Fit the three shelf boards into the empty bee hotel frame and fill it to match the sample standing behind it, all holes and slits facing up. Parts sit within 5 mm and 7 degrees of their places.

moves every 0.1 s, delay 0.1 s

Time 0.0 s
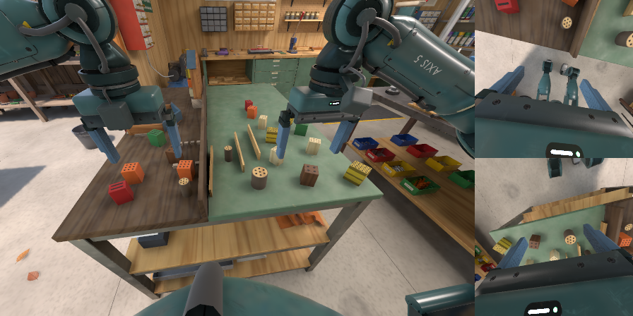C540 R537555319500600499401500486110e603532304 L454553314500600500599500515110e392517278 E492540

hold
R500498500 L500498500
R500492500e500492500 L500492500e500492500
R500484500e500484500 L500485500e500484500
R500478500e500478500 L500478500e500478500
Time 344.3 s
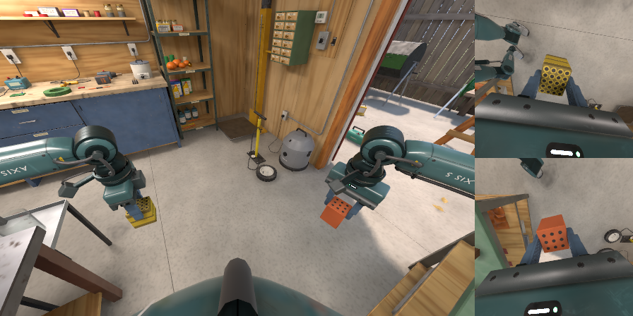C540 R569602315500600500435500576047e628549267 L432602314500600500461500592047e374541268 E500540

B573499424
B574499423
B576498420
B576498420
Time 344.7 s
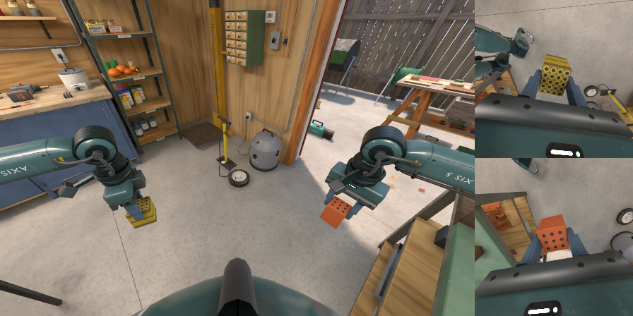C540 R570602315500600500435500576047e628549267 L432602314500600500461500592047e375541268 E500540

B577498418
B577498419
B578498418
B578498419
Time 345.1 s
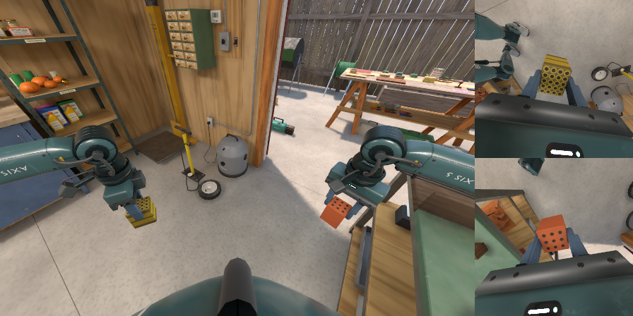C540 R570602315500600500435500576047e628549267 L432602314500600500461500592047e374541268 E500540

B578498418
B576498420
B575498421
B573498423
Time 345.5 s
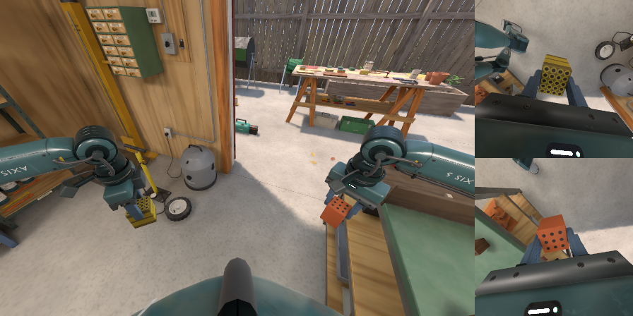C540 R569602315500600500435500576047e628549267 L432602314500600500461500592047e374541268 E500540

B571498425
B570499426
B567499430
B565499432
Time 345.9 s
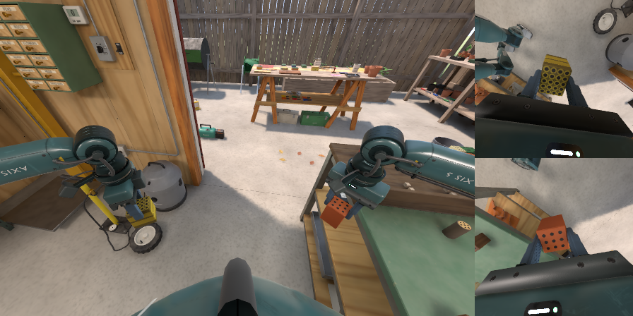C540 R569602315500600500435500576047e628549267 L432602314500600500461500592047e374541267 E500540

B563499434
B559500437
B555500442
B552500445
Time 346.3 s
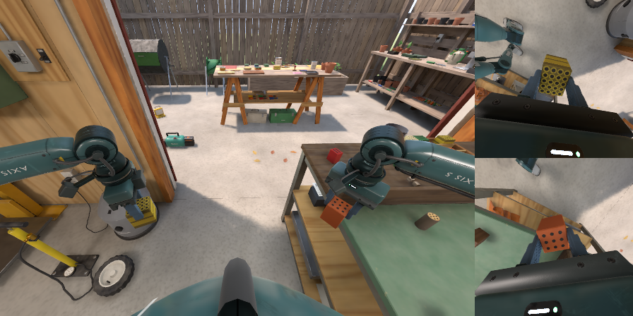C540 R569602315500600500435500576047e628549267 L432602314500600500461500592047e374541267 E500540

B549500449
B544500454
B539501459
B535501463
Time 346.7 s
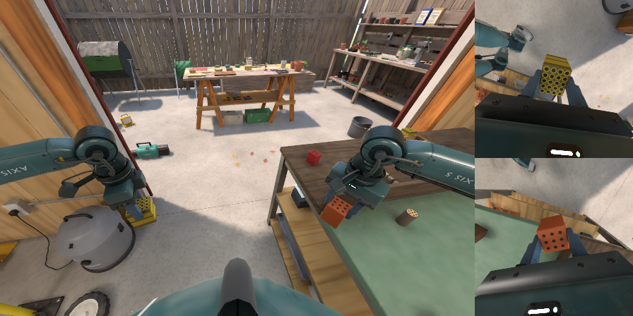C540 R569602315500600500435500576047e628549267 L432602314500600500461500592047e374541267 E500540

B531501468
B526500473
B522500477
B516501482
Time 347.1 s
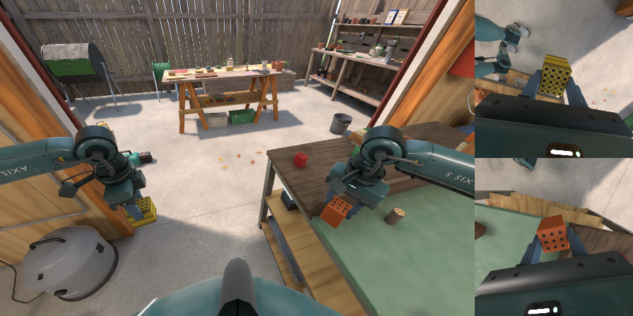C540 R569602315500600500435500576047e628549267 L432602314500600500461500592047e374541267 E500540

B511501488
B506500493
hold
hold
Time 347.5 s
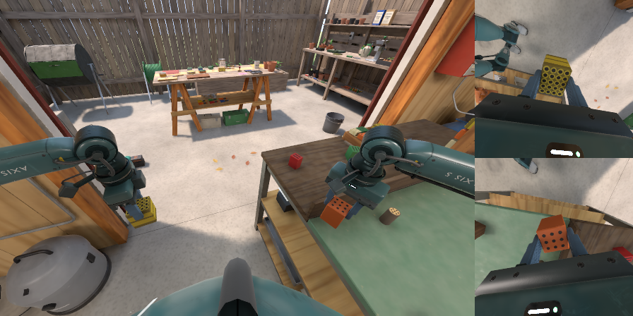C540 R569602315500600500435500576047e628549267 L432602314500600500461500592047e374541267 E500540

hold
hold
hold
hold
hold
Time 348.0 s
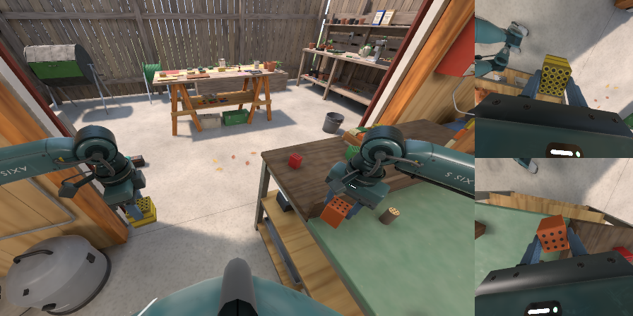C540 R569602315500600500435500576047e628549267 L432602314500600500461500592047e374541268 E500540

hold
B503500501
B508501502
B515502504
B522503506
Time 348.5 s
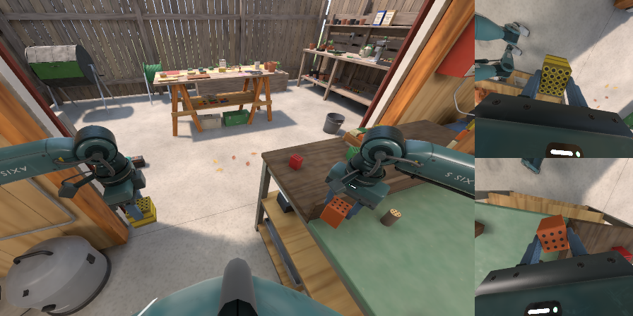C540 R569602315500600500435500576047e628549268 L432602315500600500461500592047e374541268 E500540

B530504508
B537506509
B542506510
B548507512
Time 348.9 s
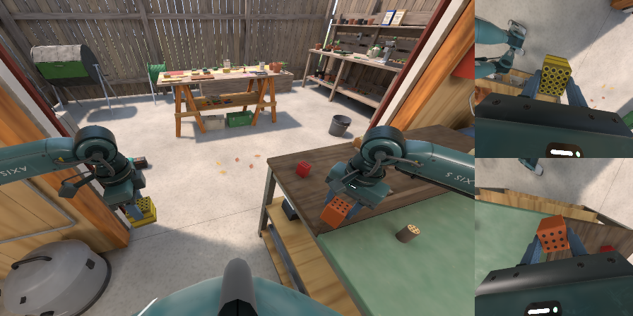C540 R569602315500600500435500576047e628549267 L432602314500600500461500592047e374541268 E500540

B553508514
B558509515
B562509516
B566510517
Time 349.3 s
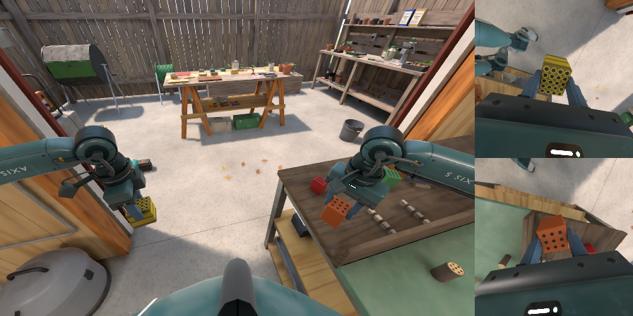C540 R569602315500600500435500576047e628549267 L432602314500600500461500592047e374541268 E500540

B569510518
B571511518
B573511519
B573511519
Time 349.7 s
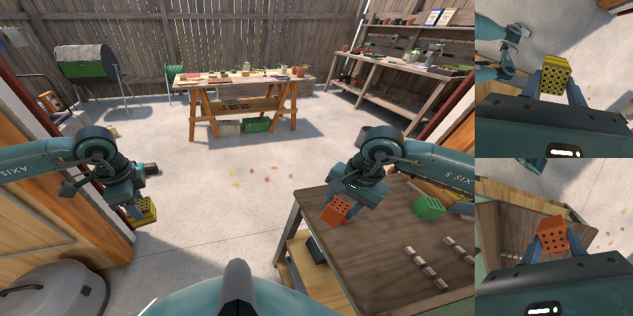C540 R569602315500600500435500576047e628549267 L432602314500600500461500592047e374541267 E500540

B575511519
B574511518
B574512519
B571511519
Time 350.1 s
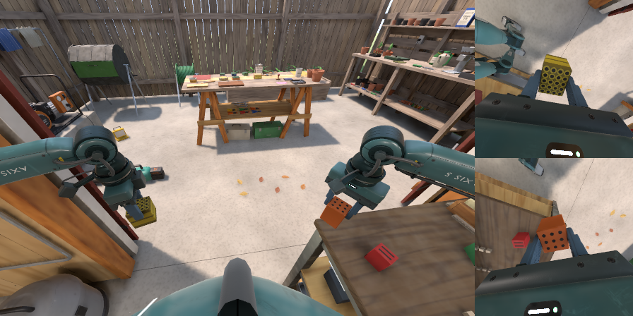C540 R569602315500600500435500576047e628549267 L432602314500600500461500592047e374541267 E500540

B569511518
B566510517
B562509516
B558508515
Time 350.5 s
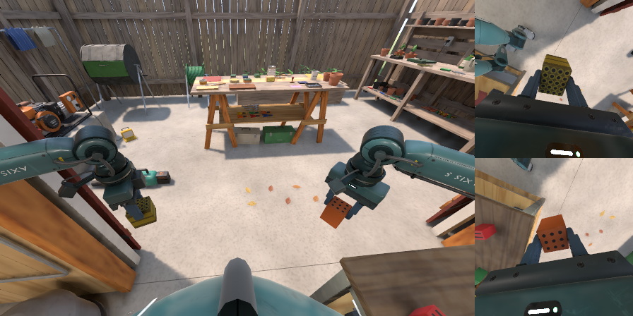C540 R569602315500600500435500576047e628549267 L432602314500600500461500592047e374541267 E500540

B554508514
B548507512
B542506511
B536505509
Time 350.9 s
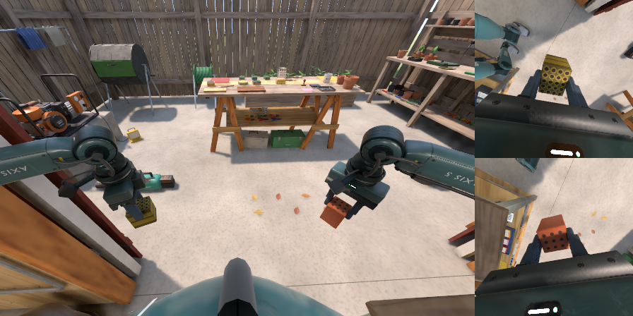C540 R569602315500600500435500576047e628549267 L432602314500600500461500592047e374541267 E500540

B530504508
B523503506
B516503504
B509502502
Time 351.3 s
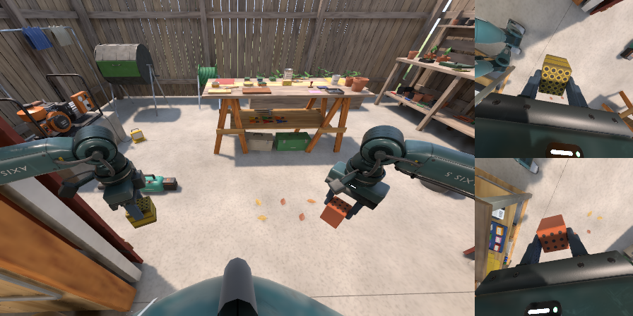C540 R569602315500600500435500576047e628549267 L432602314500600500461500592047e374541267 E500540

B504501500
B503500496
B507500492
B512501487
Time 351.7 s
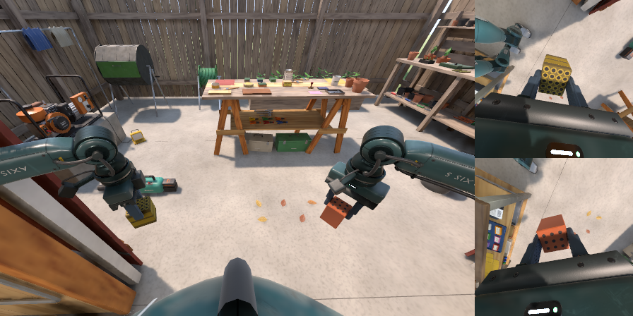C540 R569602315500600500435500576047e628549268 L432602315500600500461500592047e374541268 E500540

B517502482
B521503477
B525503472
B528503468
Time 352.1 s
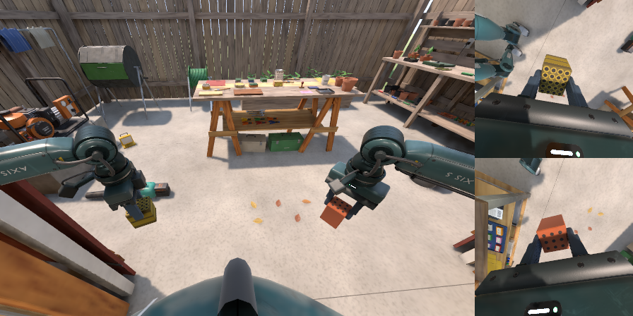C540 R569602315500600500435500576047e628549267 L432602314500600500461500592047e374541268 E500540

B533504463
B537504459
B540504455
B543504451
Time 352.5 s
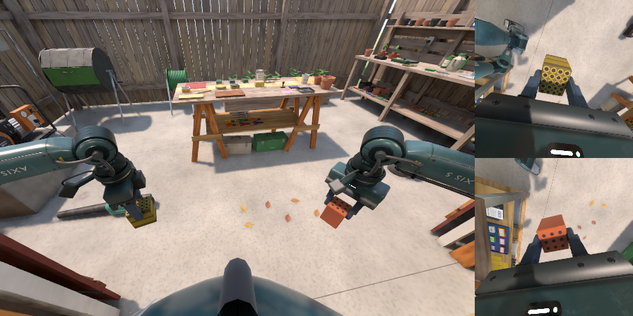C540 R569602315500600500435500576047e628549267 L432602314500600500461500592047e374541268 E500540

B547505447
B551505443
B555505439
B558504435
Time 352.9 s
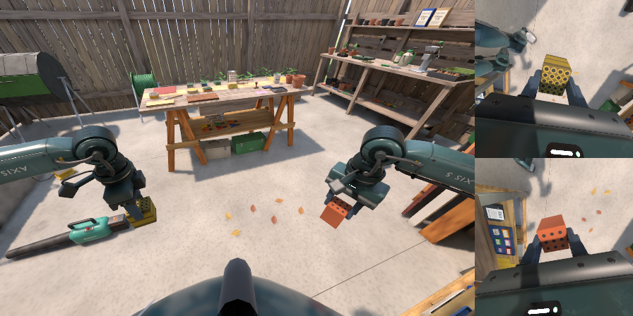C540 R570602315500600500435500576047e628549267 L432602314500600500461500592047e374541268 E500540

B560504432
B563505429
B564505428
B567505425
